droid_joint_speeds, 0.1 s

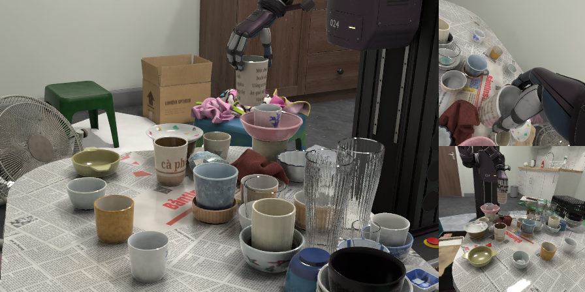R joints 126 10 -121 132 67 -67 125, 397 32 268, 0 0 -100, 100 3 0, 62, tips 13 -5 105, 17 68 105, 3 70 105, -11 67 102, -23 65 92. Torso joints 370. Camera 1148 1173 569, -48 -81 -34, -86 50 3

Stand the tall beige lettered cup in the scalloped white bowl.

[-0.35, -0.43, 0.01, 0.23, -0.60, -0.08, 0.19, 0.42, 0.000, 0.000, 0.000, 0.000, 0.000, 0.000, 0.000, 0.000, 0.000, 0.000, 0.000, 0.000, 0.000, 0.000, 0.000, 0.000]
